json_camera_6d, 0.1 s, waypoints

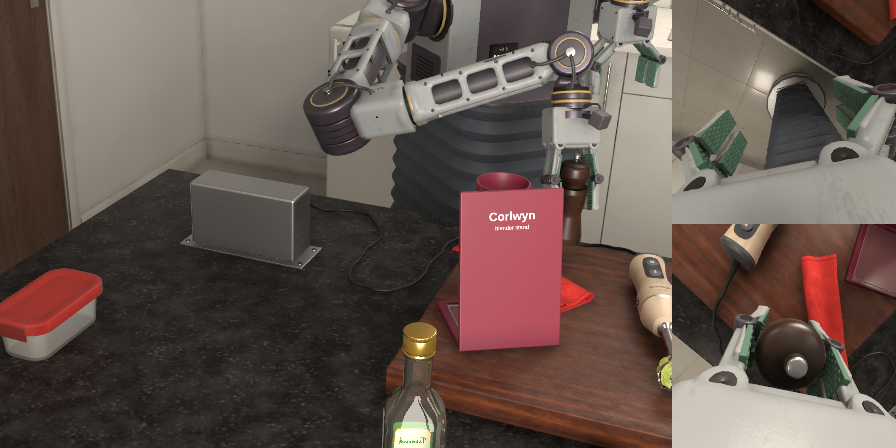R 381 -40 1592, 2 100 5, -99 2 -14, 47. L 497 -242 1742, -2 91 42, -92 14 -36, 112. Camera 761, 2 -91 -41
{"right": {"position": [0.381, -0.040, 1.592], "rotation": [0.139, 0.045, -0.989, -0.990, 0.022, -0.138], "gripper": 0.047}, "left": {"position": [0.497, -0.242, 1.742], "rotation": [0.386, 0.391, -0.836, -0.922, 0.145, -0.358], "gripper": 0.112}}

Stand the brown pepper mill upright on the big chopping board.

{"right": {"position": [0.380, -0.021, 1.601], "rotation": [0.137, 0.043, -0.990, -0.990, 0.026, -0.136], "gripper": 0.038}, "left": {"position": [0.496, -0.242, 1.742], "rotation": [0.386, 0.389, -0.836, -0.922, 0.144, -0.359], "gripper": 0.112}}
